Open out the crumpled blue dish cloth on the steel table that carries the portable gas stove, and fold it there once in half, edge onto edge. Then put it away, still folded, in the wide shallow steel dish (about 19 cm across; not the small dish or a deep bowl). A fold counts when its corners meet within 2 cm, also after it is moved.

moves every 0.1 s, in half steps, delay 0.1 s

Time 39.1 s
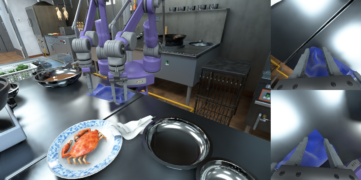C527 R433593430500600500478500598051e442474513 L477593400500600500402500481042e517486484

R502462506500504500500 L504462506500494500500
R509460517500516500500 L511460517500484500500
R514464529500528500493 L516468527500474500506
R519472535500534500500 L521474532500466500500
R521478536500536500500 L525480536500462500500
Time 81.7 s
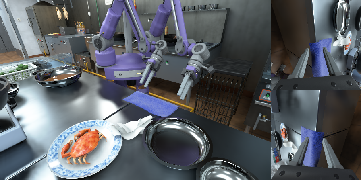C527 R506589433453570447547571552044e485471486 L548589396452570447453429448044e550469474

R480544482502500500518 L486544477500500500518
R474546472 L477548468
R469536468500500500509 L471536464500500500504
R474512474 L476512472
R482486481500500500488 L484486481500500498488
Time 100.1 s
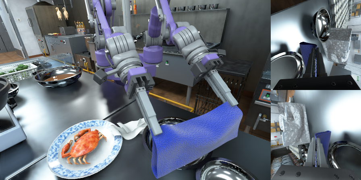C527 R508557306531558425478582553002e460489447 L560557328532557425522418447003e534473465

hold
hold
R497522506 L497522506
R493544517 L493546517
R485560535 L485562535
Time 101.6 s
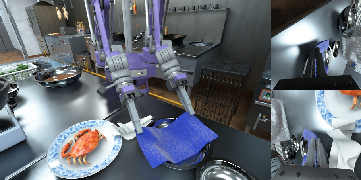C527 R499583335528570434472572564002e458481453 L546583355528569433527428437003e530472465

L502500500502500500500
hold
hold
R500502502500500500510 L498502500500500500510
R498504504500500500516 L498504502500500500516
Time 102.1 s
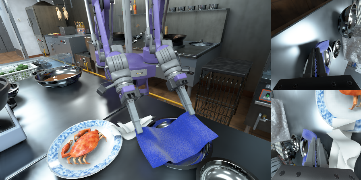C527 R499583335528570434472572564002e458481453 L546583355528570434527428436003e530472466

R496506504 L499506506
R496506504502500500514 L499506506502500502517
R497506506 L499506506
R497502508502500502504 L499502508500500500504
R491488517 L493490517500500500500
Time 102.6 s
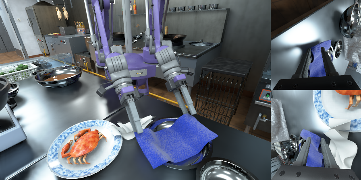C527 R498585336528570435472571565035e458481453 L546585356527570435528429435036e530472465

R488472525500500500504 L490474527502500500504
R485460531502502500500 L489458533
R483448534504500502519 L489448537504500502519
R480430530510500505500 L493432537512500505500
R480420526519500508516 L497420532519500508516
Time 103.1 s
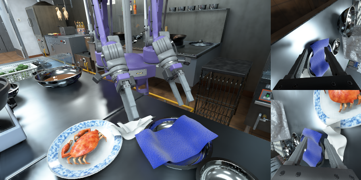C527 R494574344526573437471569567058e455473461 L543575365527573437528431433059e529465475

R484424521521500508500 L498424528519500508500
R487440517517500507500 L498440522515500507500
R493466509508500503500 L499466512508500503500
hold
hold
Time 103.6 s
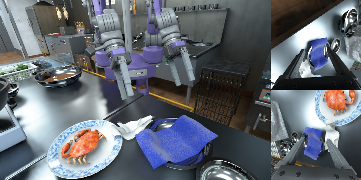C527 R490559348522582447468557576070e452466471 L543559371522582447532443425070e530458492

hold
hold
hold
hold
hold
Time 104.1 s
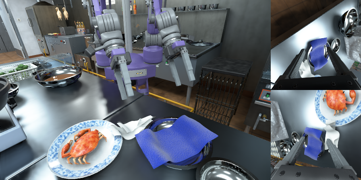C527 R491559348522582447468557576070e452466471 L543559371522582447532442425070e530458492

hold
hold
hold
hold
hold
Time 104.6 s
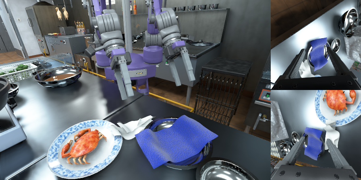C527 R491559348522582447468557575070e452466471 L543559370522582447532442425070e530458492

done
